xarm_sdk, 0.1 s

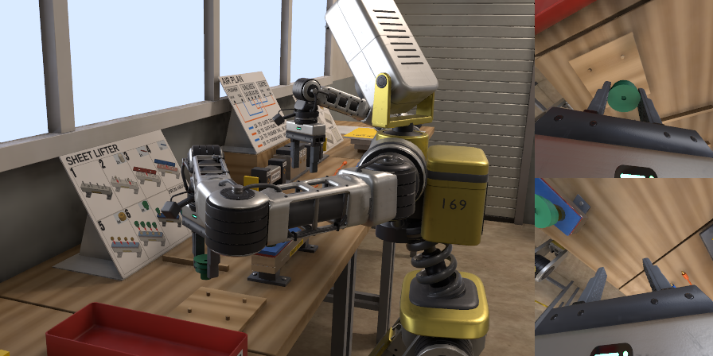R 310 -350 181, 0 0 -100, 81 -58 0, 64. L 385 202 90, 1 0 -100, 76 -65 1, 45. Base. Camera -4 1193 526, 25 -94 -24, -96 -27 2
right.set_servo_cartesian([309.8, -350.1, 180.7, -179.7, -0.1, 54.2])
right.set_gripper_position(496)
left.set_servo_cartesian([385.4, 201.7, 89.6, 179.7, -0.3, 49.8])
left.set_gripper_position(350)
base.move(0.0, 0.0, 0.0)

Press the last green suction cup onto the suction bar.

right.set_servo_cartesian([309.8, -350.2, 180.5, -179.8, -0.2, 54.2])
left.set_servo_cartesian([361.3, 150.3, 116.3, 179.9, 0.2, 51.8])
left.set_gripper_position(289)
